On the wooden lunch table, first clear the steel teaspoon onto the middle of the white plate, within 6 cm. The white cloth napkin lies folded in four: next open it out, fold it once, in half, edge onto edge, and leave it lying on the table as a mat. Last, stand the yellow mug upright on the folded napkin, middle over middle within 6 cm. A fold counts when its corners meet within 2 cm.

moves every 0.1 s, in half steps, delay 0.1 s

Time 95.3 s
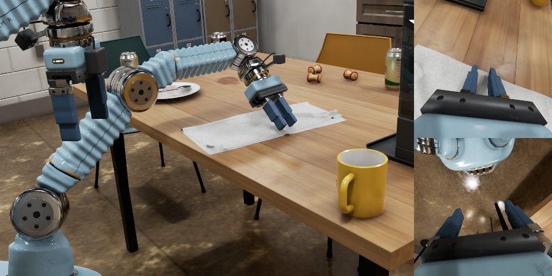C520 R445558439500600500522500597094e389539397 L542602542542571443420499440026e449567533

hold
L498500499500500500497
hold
hold
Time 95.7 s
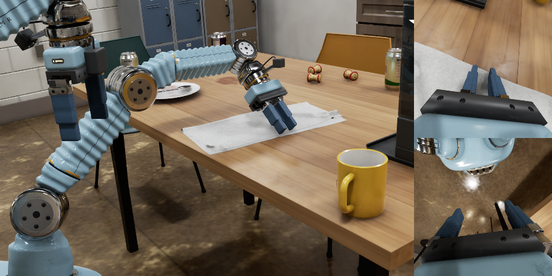C520 R445558439500600500522500597094e389539397 L542604543543570443420500440026e449566533

hold
hold
L498500499502500501490
L498500499502500501490
L498500499502500501493
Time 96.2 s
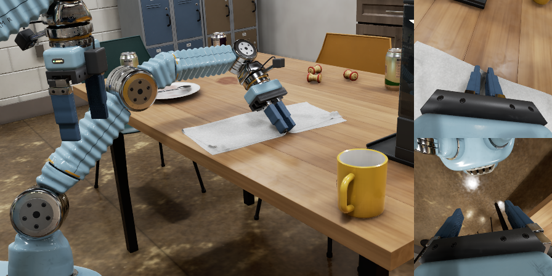C520 R445558439500600500522500597094e389539397 L541604543542570443420500440014e449566533

L498500499500500500493
hold
hold
hold
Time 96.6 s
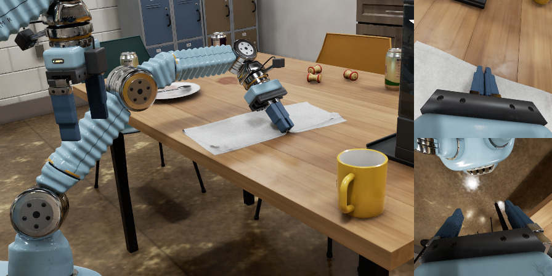C520 R445558439500600500522500597094e389539397 L541604543543570443420500440006e449566534

L498500499502500501490
hold
hold
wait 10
L498488499
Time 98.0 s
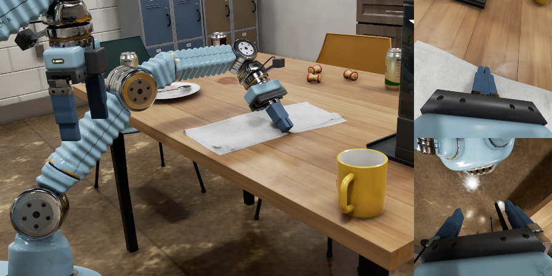C520 R445558439500600500522500597094e389539397 L541604543542571443420500440002e449566533

L498476499
L499466497
L500464496
L499466493
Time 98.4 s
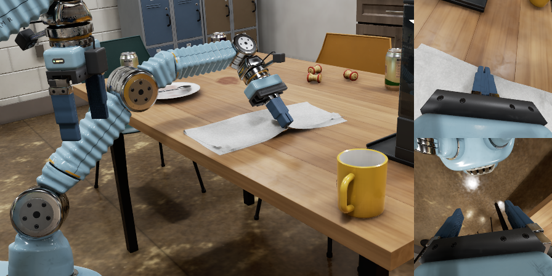C520 R445558439500600500522500597094e389539397 L542599542542571444420500440002e449567533

L499470493
L498478495
hold
hold
